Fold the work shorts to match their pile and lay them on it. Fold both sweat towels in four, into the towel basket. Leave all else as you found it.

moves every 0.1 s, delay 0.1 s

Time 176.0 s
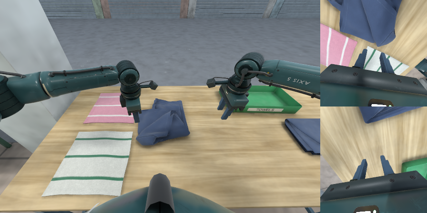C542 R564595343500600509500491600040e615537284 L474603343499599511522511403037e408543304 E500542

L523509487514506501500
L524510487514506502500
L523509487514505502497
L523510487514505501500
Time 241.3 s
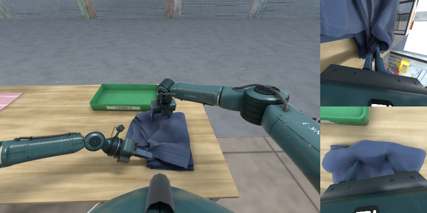C542 R501625365491598518596504527078e563554310 L488625311582557504557419484008e382567276 E500542

L499500501
hold
hold
L501500498499499500500
L503501497
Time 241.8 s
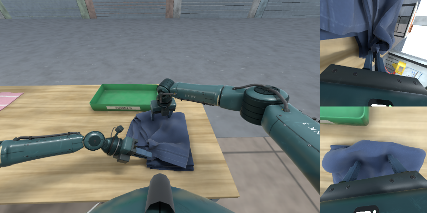C542 R501625365491598518596504527078e563554310 L488625311582557503557418489008e382566276 E500542

L505501495499498500500
L506501493498498499500
L507501492498497499500
L507502492498497499500
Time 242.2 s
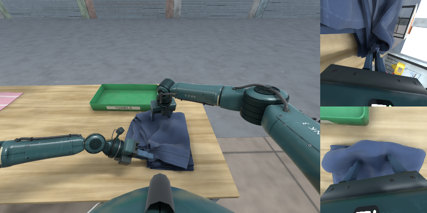C542 R501625365491598518596504527078e563554310 L490625310582556505557418492008e382566277 E500542

L507501492498498499500
L507501492498498499500
L506501493498498499500
L505501495498499499500e502498504
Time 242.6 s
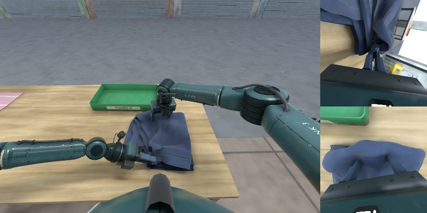C542 R501625365491598518596504527078e563554310 L492625307583556507556417496008e383566278 E500542

hold
hold
hold
L501500500499500500509
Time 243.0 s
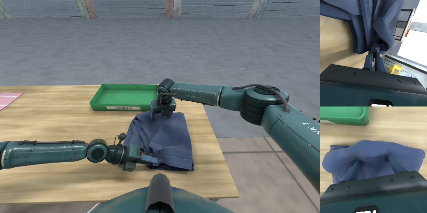C542 R501626365491598518596504527078e563554310 L494626306583555507555417497008e383566279 E500542

L502498501499500500513
L501497501
L499496502500501500509
L496496501
